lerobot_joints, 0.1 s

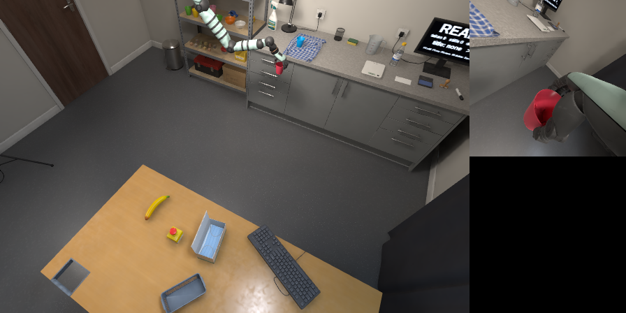R joints -16 31 82 0 -76 0, 623 197 179, 0 0 -100, 96 28 0, 66, tips 15 6 124, 24 87 125, 5 88 125, -14 82 122, -35 82 110. Torso joints 401. Base. Camera 1297 -1605 1442, -32 50 -80, 85 53 0
{"j1.pos": -16.2, "j2.pos": 31.3, "j3.pos": 81.5, "j4.pos": -0.2, "j5.pos": -76.1, "j6.pos": 0.1, "grip.pos": 69, "thumb_x.pos": 15.3, "thumb_y.pos": 6.3, "thumb_z.pos": 124.0, "index_x.pos": 24.1, "index_y.pos": 86.8, "index_z.pos": 125.4, "middle_x.pos": 5.0, "middle_y.pos": 87.8, "middle_z.pos": 125.1, "ring_x.pos": -13.9, "ring_y.pos": 81.8, "ring_z.pos": 121.6, "little_x.pos": -35.4, "little_y.pos": 82.0, "little_z.pos": 109.6, "t1.pos": 401.2, "forward.pos": 0.0, "left.pos": 0.0, "turn_left.pos": 0.0}

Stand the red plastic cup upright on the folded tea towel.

{"j1.pos": -16.2, "j2.pos": 31.4, "j3.pos": 81.4, "j4.pos": 0.0, "j5.pos": -76.1, "j6.pos": 0.0, "grip.pos": 53, "thumb_x.pos": 15.8, "thumb_y.pos": 12.1, "thumb_z.pos": 124.1, "index_x.pos": 24.2, "index_y.pos": 84.0, "index_z.pos": 125.5, "middle_x.pos": 5.0, "middle_y.pos": 84.1, "middle_z.pos": 124.5, "ring_x.pos": -14.1, "ring_y.pos": 81.6, "ring_z.pos": 121.6, "little_x.pos": -35.2, "little_y.pos": 82.8, "little_z.pos": 109.7, "t1.pos": 401.3, "forward.pos": 16.0, "left.pos": 61.7, "turn_left.pos": 0.0}
